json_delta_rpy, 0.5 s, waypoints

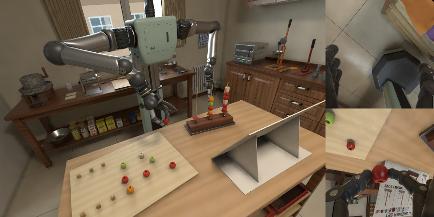R 502 -243 1021, 49 24 -84, -44 90 0, 24, tips 0 -22 145, 23 94 136, 0 20 146, -23 87 140. L 207 440 810, 17 2 -99, 49 -87 7, 126, tips 0 76 145, 23 -74 147, 0 -74 147, -23 -74 147. Base. Camera 1011 -546 1431, -75 44 -50, 55 83 -9

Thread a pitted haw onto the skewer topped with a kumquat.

{"right": {"position": {"x": 37.3, "y": 76.3, "z": 87.9}, "rotation": {"roll": 0.0, "pitch": 0.0, "yaw": -1.9}, "grip": 0.07, "thumb": {"thumb_x": 0.0, "thumb_y": 3.5, "thumb_z": -0.8}, "index": {"index_x": 0.0, "index_y": -0.1, "index_z": 0.3}, "middle": {"middle_x": 0.0, "middle_y": -5.7, "middle_z": -1.5}, "ring": {"ring_x": 0.0, "ring_y": -0.4, "ring_z": 0.2}}, "left": {"position": {"x": 0.0, "y": 0.2, "z": -0.1}}, "base": {"forward": -0.1, "left": -0.1, "turn_left": 0.0}}
